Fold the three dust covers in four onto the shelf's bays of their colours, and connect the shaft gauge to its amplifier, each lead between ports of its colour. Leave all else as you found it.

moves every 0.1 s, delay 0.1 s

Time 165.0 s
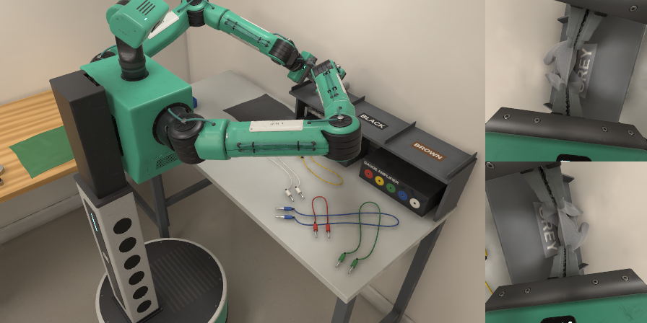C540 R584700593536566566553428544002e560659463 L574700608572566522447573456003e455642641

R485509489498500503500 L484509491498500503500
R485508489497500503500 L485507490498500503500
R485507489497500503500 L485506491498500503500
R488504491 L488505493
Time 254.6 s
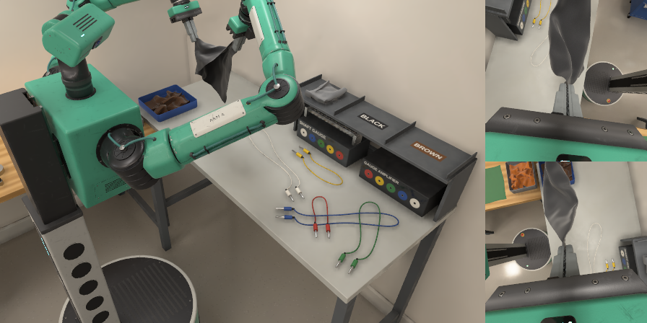C540 R493651575473591532577501563002e523637471 L457662617534586462425501434002e350641647

hold
hold
hold
hold
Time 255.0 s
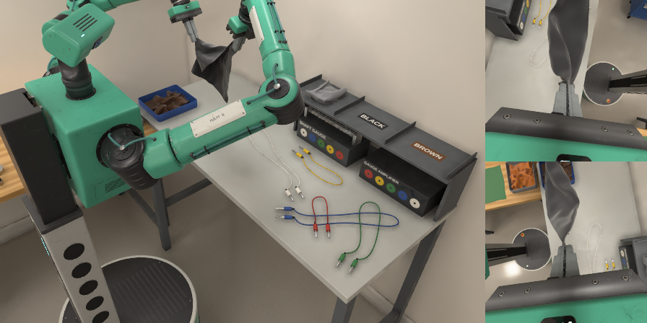C540 R493651575473590533577501563002e523637472 L457663617534586462425501434002e350641647

hold
L500498498
hold
hold
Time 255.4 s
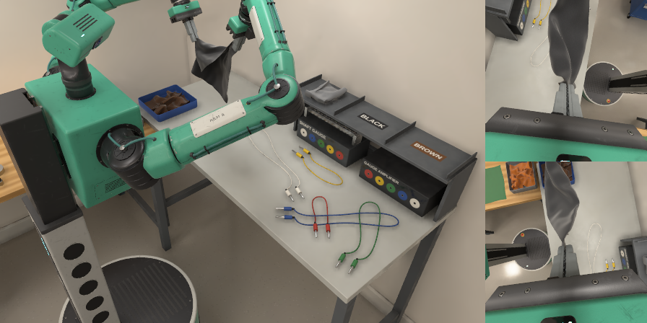C540 R493651575473590533577501563002e523637472 L458662617534586462425501434002e350641647

hold
hold
hold
hold
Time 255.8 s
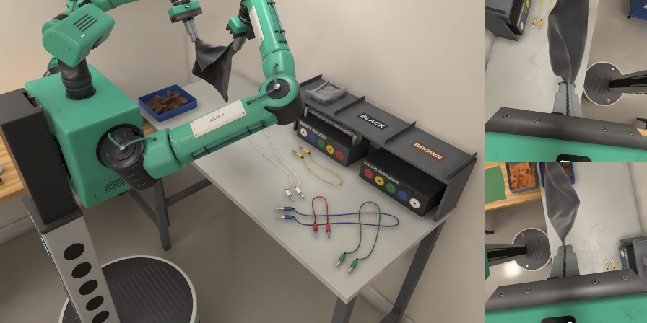C540 R493651575473590533577501563002e523637472 L458662617534586462425501434002e350641647

L499499499500500500518
hold
hold
hold
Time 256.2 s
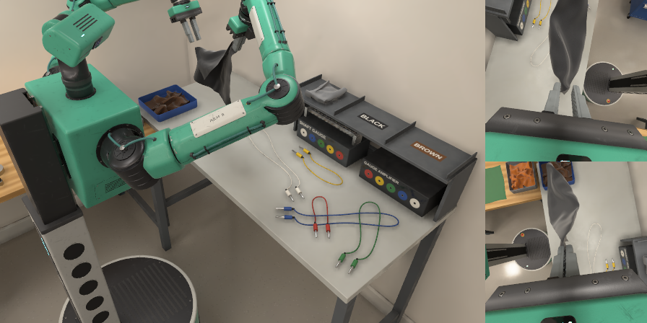C540 R493651575473590533577501563002e523637472 L457662617534586462425500434020e350641647

L500499499501500500516
L499498500
L498498500500500500500
L498498500
